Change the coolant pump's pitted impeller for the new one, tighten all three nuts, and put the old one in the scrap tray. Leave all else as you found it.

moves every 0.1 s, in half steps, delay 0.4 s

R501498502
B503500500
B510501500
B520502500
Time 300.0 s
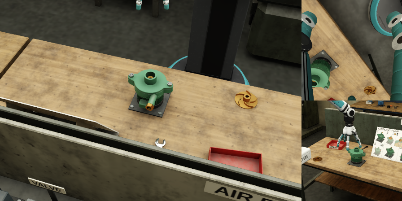C550 R502697550500600500596500473158t500410647i585472647m553572647r447572647l415472647e563573605

B529503500
B537504500
B543504500
B546505500
B548505500
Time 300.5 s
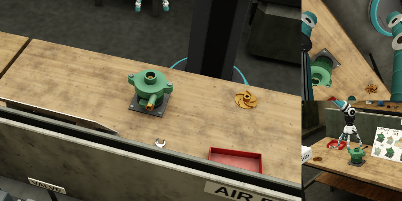C550 R502696545500600500596500473158t500410647i585472647m553572647r447572647l415472647e562573601

B548505499
B545504499
B540504500
B534503500
B526502500
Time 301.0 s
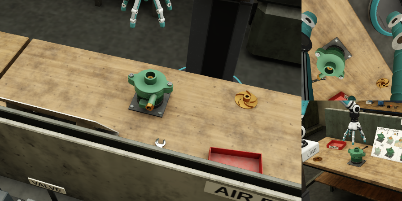C550 R497697520500600500596500473158t500410647i585472647m553572647r447572647l415472647e558573578

B516502500
B507501500
hold
hold
hold
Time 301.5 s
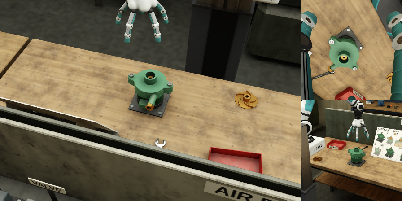C550 R494697502500600500596500473158t500410647i585472647m553572647r447572647l415472647e555573558

hold
hold
hold
hold
R503498501500516500500t500502500i499501500m499499500r501499500l501501500
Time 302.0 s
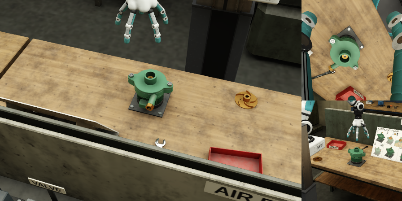C550 R494696501500600500596500473158t500410647i585472647m553572647r447572647l415472647e554573557

R504498496500536500500t500505500i495502500m497496500r503496500l505502500
R508498489500556500500t500508500i492502500m495494500r505494500l508502500
R509498487500572500500t500509500i491503500m494492500r506492500l509503500
R511498486500580500500t500510500i491503500m494492500r506492500l509503500
R511498486500582500500t500507500i490503500m494492500r506492500l510503500
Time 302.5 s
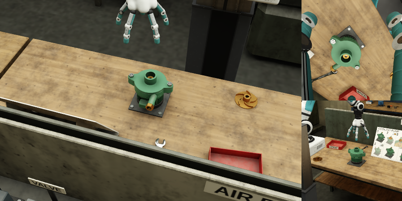C550 R494697501500600500594500465158t500412647i584473647m552572647r448572647l416473647e554573556

R509500487498584501500t500506500i490503500m494492500r506492500l510503500
R509500487498586501500t500505500i490503500m494491500r506491500l510503500
R510498488500586500500t500506500i490503500m494491500r506491500l510503500
R512498487500584500500t500507500i490503500m494491500r506491500l510503500
R512500487500584500500t500508500i490504500m494491500r506491500l510504500
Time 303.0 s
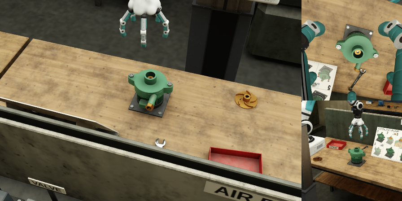C550 R496696496500600500549500413131t500426647i569477647m543559647r457559647l431477647e554574555

R509500487500584500500t500508500i489504500m493491500r507491500l511504500
R509500487500584500500t500509500i489504500m493491500r507491500l511504500
R508502489498586501500t500509500i489503500m493491500r507491500l511503500
R507504492498586501500t500508500i489503500m493491500r507491500l511503500
R505504493500584500500t500509500i489503500m493490500r507491500l511503500
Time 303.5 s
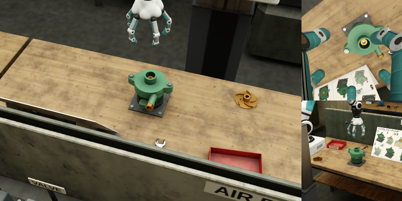C550 R499697492500600501471500404102t500436647i554483647m533546647r467546647l446483647e555574553

R505506493500584500500t500510499i489504499m493490499r507490499l511504499
R506508495500584500500t500511499i489504499m493490499r507490499l511504499
R505510497497584499500t500511500i489504500m493491500r507490500l511504500
R504510498498586501500t500511500i489503500m494491500r506491500l511504500
R503514501500586500500t500511500i495501500m497496500r503496500l505501500
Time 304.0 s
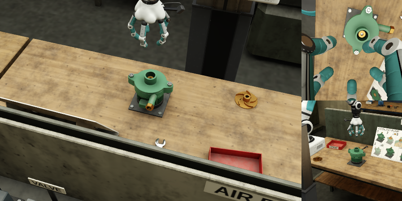C550 R501698489500600501411500454070t500450647i538488647m523532647r477532647l462487647e555575551

R502516499500584500500t500511500i496501500m498496500r502497500l504501500
R503516501500584500500t500510500i498501500
R503514501498584501500t500510496i483506492m489485492r511485492l517506492
R502514504498584501500t500501500i499501500m499499500r501499500l501501500
R499514503500578500500t500501501m502503501l497499501
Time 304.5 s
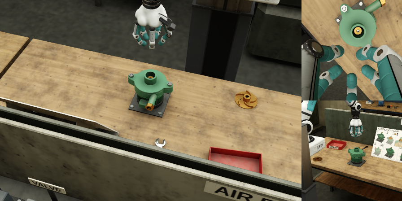C550 R502702488500600501405500532039t500468647i524492647m515520647r485520647l476492647e554576549

R499514503500562500500t500511495i488504493m493491493r507490493l512504493
R499510503500544500500t500501501i503499501m502503501r498503501l497499501
R499504503500524500500t500497502
hold
R501498502
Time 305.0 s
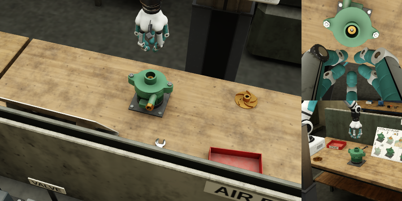C550 R502706487500600500453500588026t500477646i519494646m512516646r488516646l481494646e552577547

hold
hold
hold
hold
R500496504
hold
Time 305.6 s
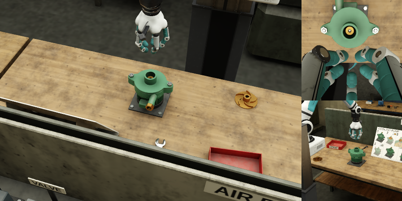C550 R502707487500600501466500594030t500477647i521493646m513518646r487518646l479493646e551578546

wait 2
R515498490500508500500
R532498479500516500500
R554500464498524501500
R567506455498534501500
R566530458500542500500
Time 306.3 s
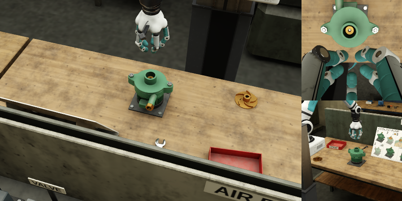C550 R502707488500600500466500594030t500477647i521493646m513518646r487518646l479493646e552578547

R553562467500548500500
R530586480499548498500
R512596494499544498500
R503592501498536501500
R502580504498530501500
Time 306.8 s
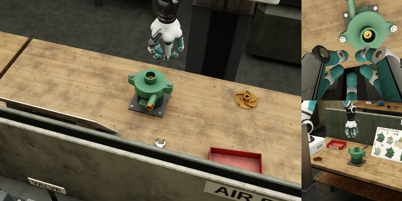C550 R516710478500600500492500600030t500477647i521493646m513518646r487518646l479493646e556579541

R502558504497518499500
R499536503498508501500
R499516503500502500500
hold
hold
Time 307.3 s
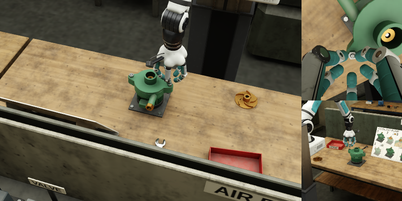C550 R520734475500600501530499595030t500477647i521493646m513518646r487518646l479493646e550590528

R499498503
R499500503t500502500i499500500m499499500r501499500l501500500
R499504503500498500500t500506500i496501500m497497500r503496500l504501500
R498506505500496500500m497496500
R498504505500496500500t500506500i495502500m497496500r503496500l504501500
R499500503498494501500t500506500i495502500m497496500r503496500l504502500
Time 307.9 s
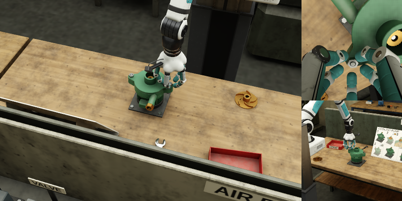C550 R520739475500600500533500594030t500477647i521493646m513518646r487518646l479493646e549593525

R498498501498492501500t500501500i495502500m497496500r503496500l504502500
R499500503500486500500i495501500m497496500r503495500l505502500
R499500503500452500500t500501499i499500500m500499500r501498499l501500500
R499500503500414500500t500507497i495501497m498496497r504495496l505501497
R500500500500396500500t500510495i491502494m496492494r507492494l510503494
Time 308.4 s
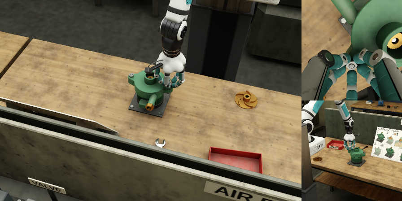C550 R520740475500600500530500595017t500484647i516495647m510514647r490514647l483494647e548593525

R500500500500394500500t500511494i487503492m494489492r509491492l512505492
R499500503500394500500t500510495i488502493m494489493r510491492l511505493
R499500503500394500500t500509496i489502494
R499502503500394500500t500507497i492502496m496492496r508494495l506503496
R497506504500394500500t500504498i496502498m497496498r504496497l504502498
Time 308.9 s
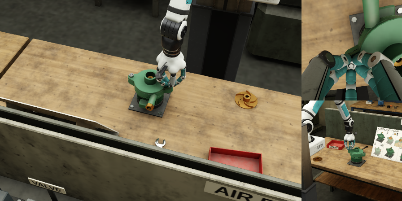C550 R520740475500600500475500597014t500486647i514496646m508513646r490511647l486495646e548593525

R497506504502394499500t500505497i495502497m497495497r505495496l505502497
R499506503502394499500t500506497i493503496m496494496r506494496l507503496
R499506503500394500500i492503495m495493495r506493495
R497506504500394500500
R497508504500392500500
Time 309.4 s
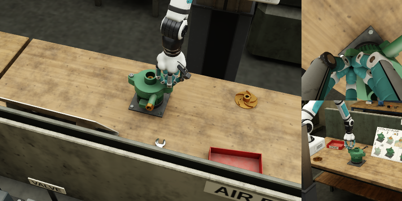C550 R520740475500600500405500532007t500489646i510496644m506509644r492509645l489496644e548593525

R497508504500392500500
R497508504500394500500
R499508503500394500500
R499508503500394500500
R497508504500394500500
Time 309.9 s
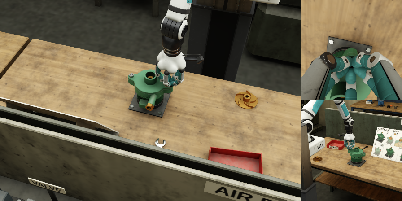C550 R520739475500600500422500437007t500489645i511497644m506509644r492509645l489495644e548593525

R497508504500394500500
R497508504500394500500
R497508504500394500500
R497508504500394500500
R499508503500394500500
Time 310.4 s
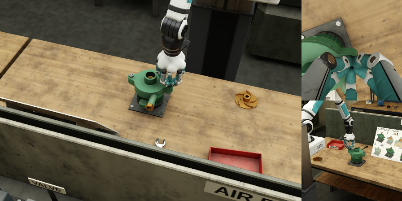C550 R520739475500600500510500401006t500490645i511497644m506510645r492509645l489496644e548593525

R498510501500394500500
R498510501500394500500
R498510501500394500500
R498508501500394500500
R498508501499394498500
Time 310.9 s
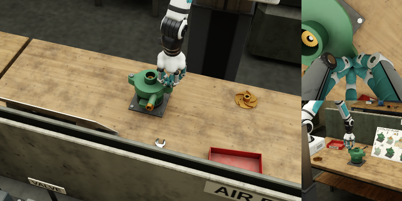C550 R520739475500600500589500455006t500490645i511497644m506510645r492509645l489496644e548593525

R498508501499394498500
R498508501500422500500
R498508501498464501500
hold
R498510501500500500500
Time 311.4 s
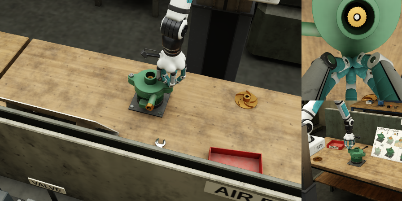C550 R520739475500600500587500550006t500491645i511498644m506510645r492509645l489496644e548593525

hold
Rt500505497r507493495l508503495
R498508501500502500500t500503498i494501496m497494496r506495496l506502496
R498506501500504500500t500496500i501498499m501500499r501501499l499500499
R498506501500508500500t500489502i508496502m506506502r497507502l493498502
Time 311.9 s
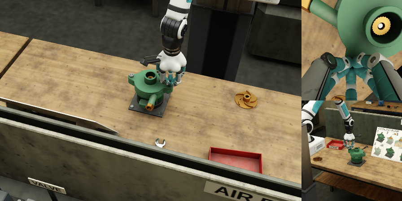C550 R520739475500600500563500578006t500491645i511498644m506510645r492509645l489496644e548593525

R498506501500512500500t500488502i510496503m507508502r495509502l491497503
R499504503500540500500m507508503r494509503
R499502503498576501500r495507502
R500498504498600501500m501501500r499502500
R500498504500606500500
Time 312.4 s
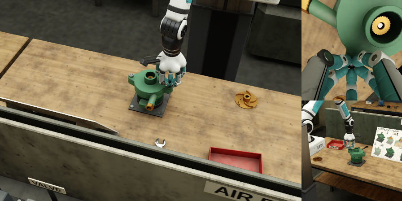C550 R520739475500600500566500575015t500483646i515495645m508512645r491511644l485495645e548593525

R501498502500606500500r501499500
R500498500500606500500
R500498500500606500500
R498500501500606500500
R499500503500606500500
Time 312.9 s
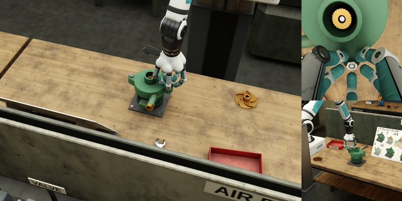C550 R519740475500600500600500507029t500478646i521494647m513518646r487519646l480494647e548593525

R499498503500606500500
R501498502500606500500
R501498502500606500500
R499498503500606500500
R499498503500606500500
